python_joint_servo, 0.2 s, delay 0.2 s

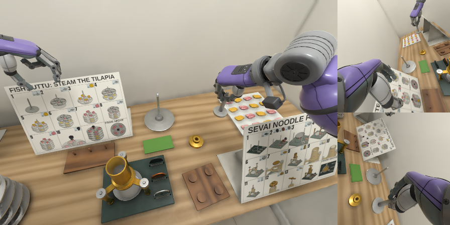R joints 53 53 -34 126 56 -78 -3, 448 -178 303, 26 -18 -95, 64 77 3, 4, tips 15 37 125, 24 54 125, 6 58 126, -10 43 56. L joints 103 78 -83 92 113 -70 -37, 449 356 364, 0 0 -100, -64 77 0, 52, tips 15 -13 125, 24 -80 125, 6 -80 125, -10 -40 66. Torso joints 527. Base. Head 0 48. Camera 98 0 621, 67 0 -74, 0 -100 0
right.servo_j([0.916, 0.920, -0.586, 2.191, 0.985, -1.367, -0.058])
right.gripper.move(0.004)
right.move_thumb(0.015, 0.037, 0.125)
right.move_index(0.024, 0.054, 0.125)
right.move_middle(0.006, 0.058, 0.126)
right.move_ring(-0.010, 0.043, 0.056)
left.servo_j([1.806, 1.353, -1.448, 1.612, 1.970, -1.215, -0.652])
left.gripper.move(0.052)
left.move_thumb(0.015, -0.013, 0.125)
left.move_index(0.024, -0.080, 0.125)
left.move_middle(0.006, -0.080, 0.125)
left.move_ring(-0.010, -0.040, 0.066)
torso.move(0.527)
base.move(0.000, 0.000, 0.000)
head.move(-0.001, 0.838)

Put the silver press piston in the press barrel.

right.servo_j([0.915, 0.923, -0.583, 2.193, 0.987, -1.365, -0.058])
right.gripper.move(0.000)
right.move_thumb(0.014, 0.050, 0.120)
right.move_index(0.023, 0.050, 0.123)
right.move_middle(0.006, 0.049, 0.121)
left.servo_j([1.806, 1.353, -1.448, 1.615, 1.969, -1.215, -0.649])
left.move_index(0.024, -0.079, 0.125)
base.move(-0.033, 0.067, 0.074)
head.move(-0.001, 0.837)
